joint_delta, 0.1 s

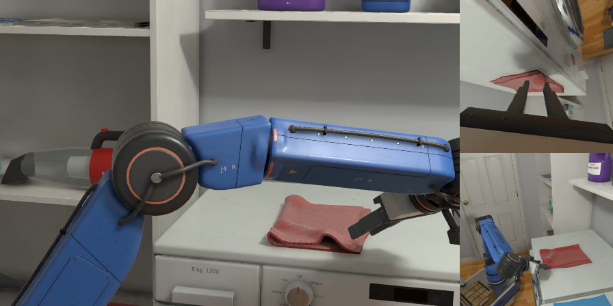R joints 113 28 70 50 103 -109, 183 -805 905, 81 0 -58, 1 100 1, 36. Camera -742 82 1319, 83 -52 -21, -53 -85 1

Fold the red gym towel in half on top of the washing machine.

R505503466505524522502
